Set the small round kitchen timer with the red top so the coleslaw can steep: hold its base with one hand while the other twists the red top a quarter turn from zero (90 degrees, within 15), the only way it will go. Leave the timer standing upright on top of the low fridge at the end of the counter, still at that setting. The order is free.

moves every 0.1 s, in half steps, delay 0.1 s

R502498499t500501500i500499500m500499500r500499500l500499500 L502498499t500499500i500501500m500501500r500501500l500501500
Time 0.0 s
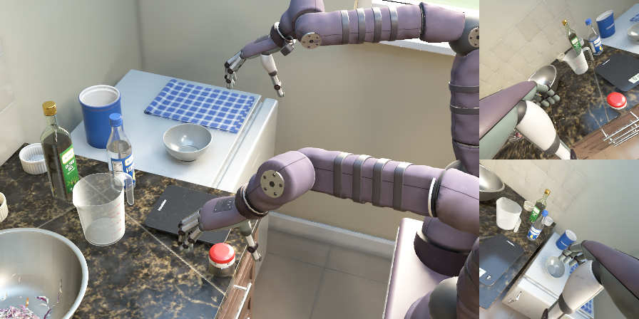C538 R518700577500600500405500532114t515476637i521609641m504609641r487610636l472611618e634647552 L499713451500600500595500468114t515524637i521391641m504391641r487390636l472389618e607646402

R501502492500498500500t500504502i500495500m500490500r500495500l500496502 L500500500502500499500t500489502i500512500m500512500r500512500l501510503
R497508480500494500500t500508502m500495500l501492502 L494504502508500497500t500487502l501512502
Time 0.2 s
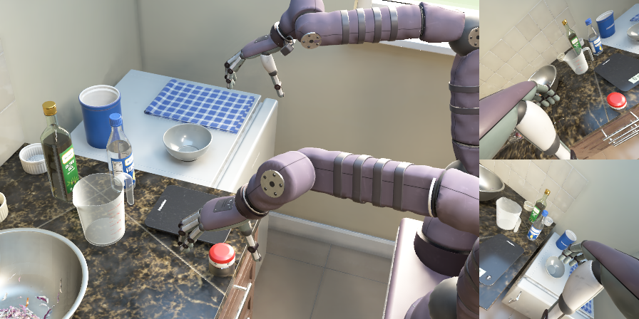C538 R518700577500600500405500532114t515477638i521608641m504608641r487609636l472610619e634647552 L499713451500600500595500468114t515523638i521392641m504392641r487391636l472391619e607646402

R491520454500486500500i500495500m500495500r500495500 L486510505517502493500i500511500m500512500r500512500l500510501
R485532426500476500500t500505501i500495500m500497500r500495500 L478518507527502490500t500494500m500505500r500505500
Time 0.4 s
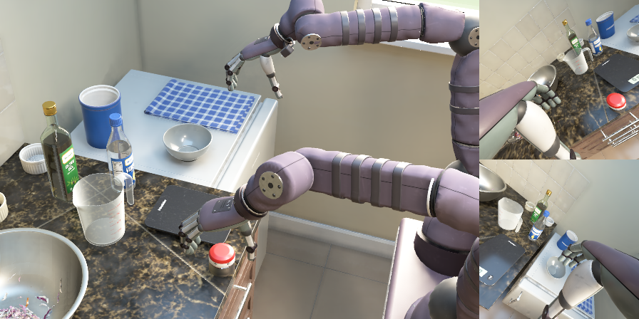C538 R517701575500600500405500531108t515481639i521604641m504603641r487605636l473604621e634647552 L498713451501600502595500468096t515513639i521402641m504402640r487401636l473401621e606646402

R480544403500468500500t500500501i500499500m500499500 L472524509535502487500t500496500i500505500m500505500r500505500l500503500
R476550386500462500500t500510503i500495501m500497500r500497500 L464528509540502483500t500494501m500501500
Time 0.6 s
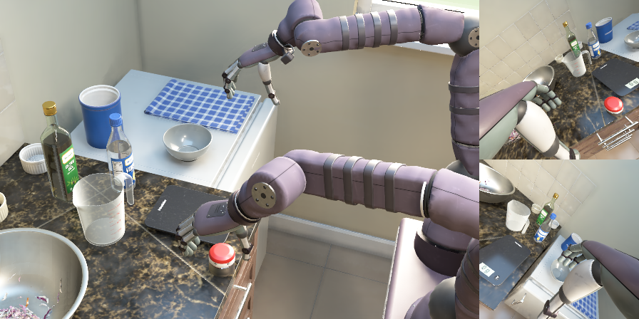C538 R516704569500600500403500524102t515484640i521601641m504601641r488602636l473602621e634647551 L497715452505599510594499467089t515509639i521406641m504406641r488405636l472403621e604646402

R475554379500460500500t500501500i500498500m500499500r500499500 L461530511541502482500t500484502i500508500m500505500
R473556376500460500500t500508502i500493500m500496500 L460532513544504482500t500501500i500501500m500501500
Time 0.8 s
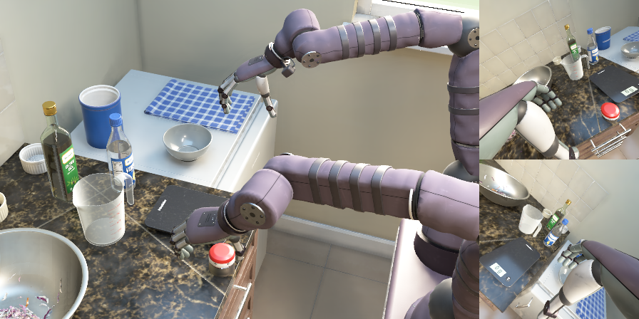C538 R514708560500600500401500513096t515488641i521599641m504600641r488600636l473602621e633647551 L494717454510597521594498466083t515506640i521408641m504407641r488407636l473405621e600647403

R475558375500460500500t500520503i500487500m500493499 L461534514544502482500t500505499
R473556376498460501500t500498500i500499500m500499500 L461532514547502483500
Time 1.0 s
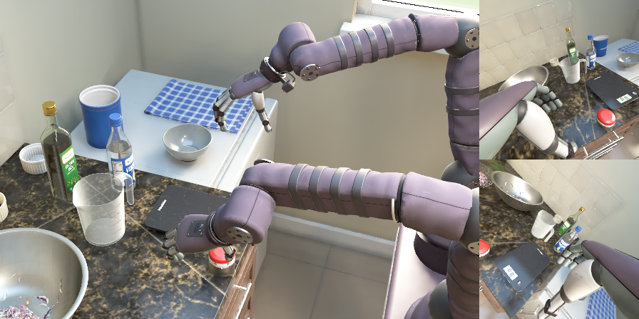C538 R511713549500600501400500501090t515492642i521595641m504597640r488600636l473602620e630647550 L491720456515593532594497465078t515503641i521411641m504409641r488408636l473405621e594647405

R475558375498460501500t500488496i500507499m500504500 L462532516546502481500
R473560376498460501500 L461534514546502481500
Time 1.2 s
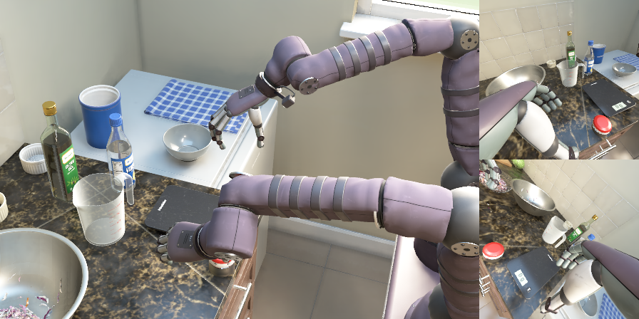C538 R509718539500600500401500490085t515494643i521593641m504596640r488600636l473602620e627647549 L488723457520588544593497464083t515507640i521409641m504408641r488408636l473405621e588649406

R474562377498460501500i500504500m500502500 L460534517546504481500
R475564379498460501500 L460536517547502483500
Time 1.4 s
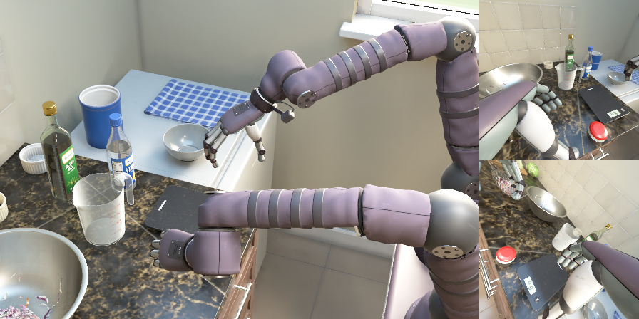C538 R506723529500600500402500479098t515486640i521599640m504599640r488600636l473602620e623648548 L484725459525580554593496463083t515507640i521409641m504408641r488408636l473405621e581651407

R475568382498458501500t500499500 L460536517547502483500
R476572383500458500500 L462536516546502481500
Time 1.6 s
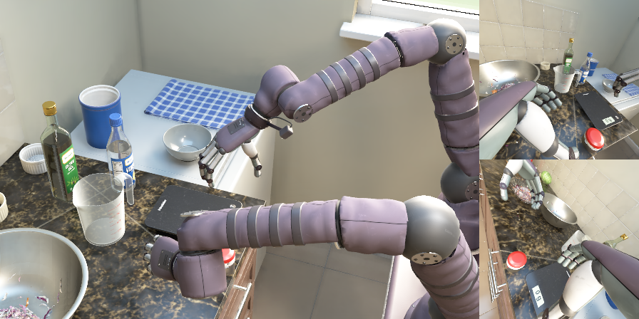C538 R504728519500600500405500467100t515485640i521600641m504599640r488600636l473602620e617649546 L481728461530571564592497461084t515507640i521409641m504408641r488408636l473405621e573654407

R476574391500460500500 L462536516546502481500
R478576397500462500500 L461536519546502481500
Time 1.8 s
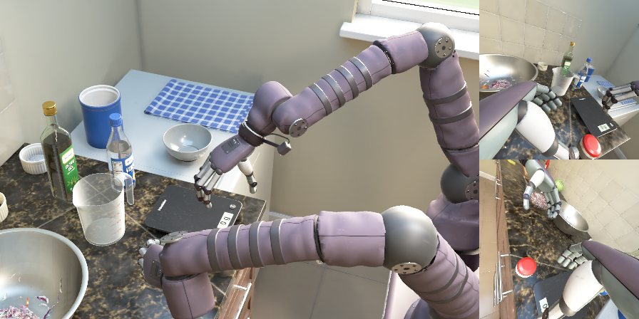C538 R502735509500600501410500456100t515484640i521600641m504599640r488600636l473602620e611651545 L478730463534561572592497460084t515507640i521409641m504408641r488408636l473405621e566659406

R482570411498468501500 L463538517546502481500
R488560430498476501500 L463538520546502481500
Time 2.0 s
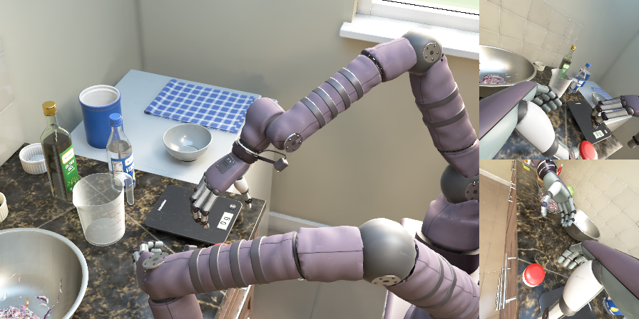C538 R500741500500600501416501446100t515484640i521600641m504599640r488600636l473602620e605654544 L475733465537549579591497459084t515507640i521409641m504408641r488408636l473405621e559664405

R493544453498486501500 L464540519544502482500
R497528472 L464538522546502481500
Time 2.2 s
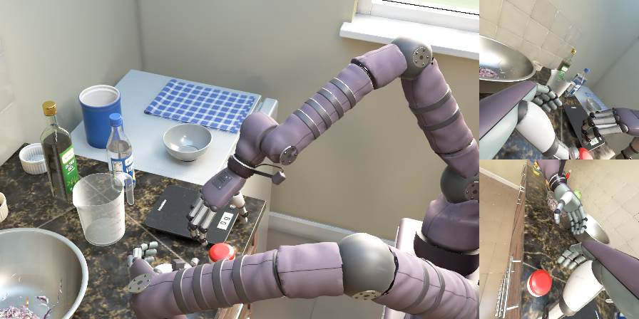C538 R498746495500600501419501441100t515484640i521600641m504599640r488600636l473602620e600656542 L471735466540536584591498458084t515507640i521409641m504408641r488408636l473405621e552671404

R499514488 L465538521544502482500
L468536521543502484500
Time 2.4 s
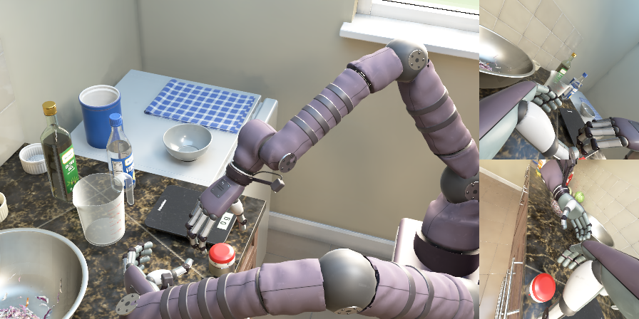C538 R498748492500600500420500439100t515484640i521600641m504599640r488600636l473602620e597658541 L468738468543523587590498457084t515507640i521409641m504408641r488408636l473405621e546678403

L473530517535502487500
L481522514526502488500
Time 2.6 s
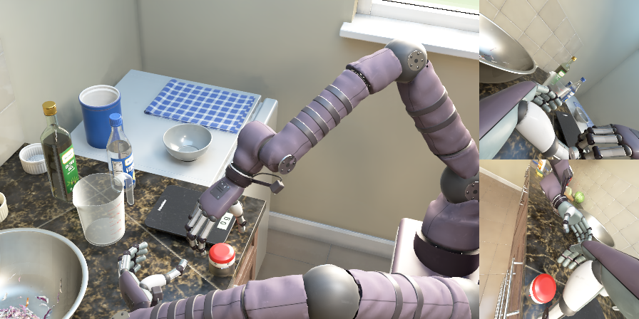C538 R498749492500600500420500440100t515484640i521600641m504599640r488600636l473602620e597658541 L466741470544511589590499456084t515507640i521409641m504408641r488408636l473405621e541687402

L489512508517500493500
hold
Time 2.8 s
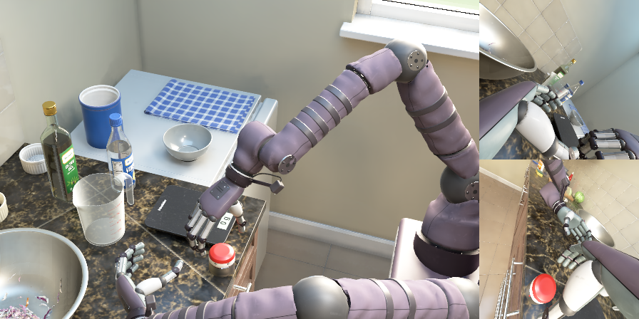C538 R498749492500600500420500440100t515484640i521600641m504599640r488600636l473602620e597658541 L464742471545503589589500455084t515507640i521409641m504408641r488408636l473405621e538693402

hold
R503498500
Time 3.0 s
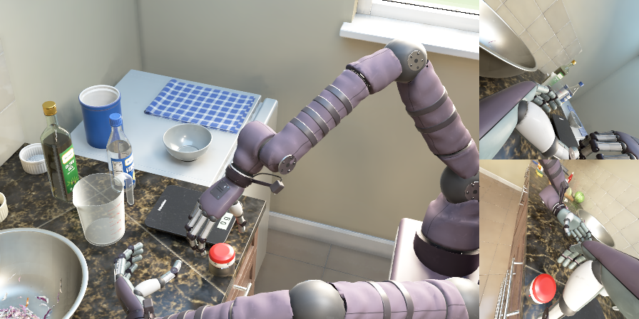C538 R498749492500600500420500440100t515484640i521600641m504599640r488600636l473602620e597658541 L463742471545500589589500455084t515507640i521409641m504408641r488408636l473405621e536695401

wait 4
R504498502 L504496502
R507496502 L505496504
hold
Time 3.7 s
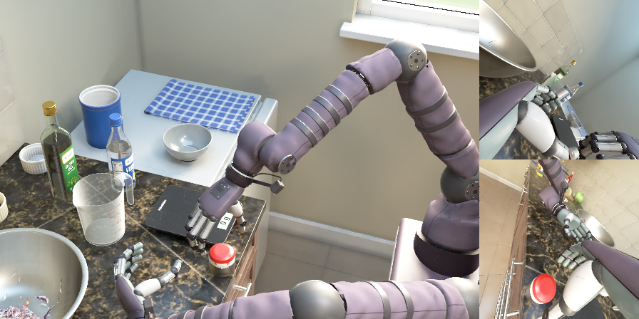C538 R498749492500600500420500440100t515484640i521600641m504599640r488600636l473602620e597658541 L463742471544500590590500456084t515507640i521409641m504408641r488408636l473405621e536696401

L505496504
hold
